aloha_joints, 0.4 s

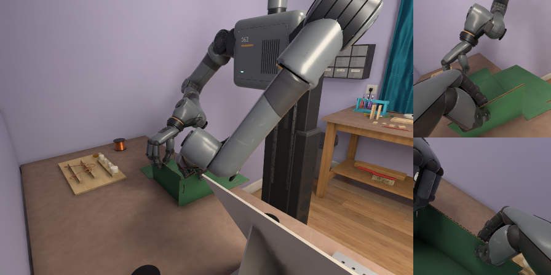R joints 9 51 -57 121 -14 -55 81, 479 -103 92, 21 14 -97, 97 5 22, 0, tips 17 38 123, 24 53 124, 6 52 124, -13 51 119. L joints 84 50 -129 92 6 41 71, 428 46 101, -35 -18 -92, 0 98 -19, 0, tips 17 -35 123, 24 -49 124, 6 -50 122, -13 -50 121. Torso joints 763. Base. Camera 780 574 445, -56 -76 -34, -80 60 -2
[1.470, 0.867, -2.246, 1.601, 0.109, 0.720, 1.241, 0.00, 0.017, -0.035, 0.123, 0.024, -0.049, 0.124, 0.006, -0.050, 0.122, -0.013, -0.050, 0.121, 0.163, 0.884, -1.000, 2.111, -0.240, -0.962, 1.406, 0.00, 0.017, 0.038, 0.123, 0.024, 0.053, 0.124, 0.006, 0.052, 0.124, -0.013, 0.051, 0.119, 0.763, 0.000, 0.000, 0.000]

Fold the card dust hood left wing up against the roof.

[1.469, 0.860, -2.243, 1.599, 0.111, 0.714, 1.245, 0.00, 0.020, -0.058, 0.113, 0.023, -0.035, 0.117, 0.006, -0.047, 0.121, -0.013, -0.044, 0.119, 0.163, 0.881, -0.999, 2.110, -0.240, -0.963, 1.407, 0.00, 0.018, 0.050, 0.118, 0.023, 0.042, 0.119, 0.006, 0.046, 0.121, -0.013, 0.048, 0.118, 0.763, 0.000, 0.000, 0.000]
